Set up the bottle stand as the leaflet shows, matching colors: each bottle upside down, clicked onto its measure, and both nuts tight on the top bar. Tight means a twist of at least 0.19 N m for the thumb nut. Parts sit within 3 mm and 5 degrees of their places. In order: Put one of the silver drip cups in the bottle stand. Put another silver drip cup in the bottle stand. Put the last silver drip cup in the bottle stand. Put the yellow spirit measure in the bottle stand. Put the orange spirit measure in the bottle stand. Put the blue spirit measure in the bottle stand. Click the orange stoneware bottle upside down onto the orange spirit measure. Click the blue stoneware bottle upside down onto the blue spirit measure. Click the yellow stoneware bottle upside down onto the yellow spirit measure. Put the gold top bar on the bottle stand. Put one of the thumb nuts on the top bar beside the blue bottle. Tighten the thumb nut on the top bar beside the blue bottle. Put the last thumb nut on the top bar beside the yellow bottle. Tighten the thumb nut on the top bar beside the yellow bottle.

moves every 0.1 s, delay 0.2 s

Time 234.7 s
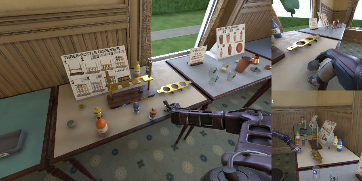C543 R550655368465579550583502556045t513511605i520569606m505567605r492534556l482533550e590586297 E477543

Rt500504500i500495500m500495500
Rt500504500i500495500m500495500
Rt500504500i500494500m500495500
Rt500499500i500494500m499500500
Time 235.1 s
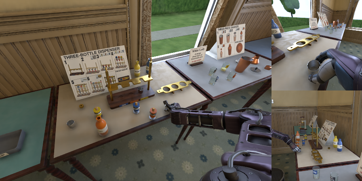C543 R550655368465579550583502556035t513515605i520564606m505561605r492534556l482533550e590586297 E477543

Rm500501500
Rt500506499i500498499m500498499r500500499
Rt500509499m500497499r500500497l501501498
Rt501508499
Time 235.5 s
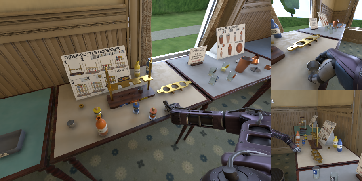C543 R550655368465579550583502556033t513514605i520559606m505560605r492534556l482533550e590586297 E477543

Rt501506499i500497499
Rt501505499r499500498l500500498
hold
hold
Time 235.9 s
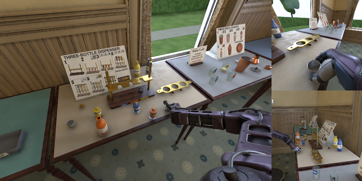C543 R550655368465579550583502556031t513516604i520560605m505559605r492534553l483534548e590586297 E477543

R499493499
R499486500
R499483500
R500485499
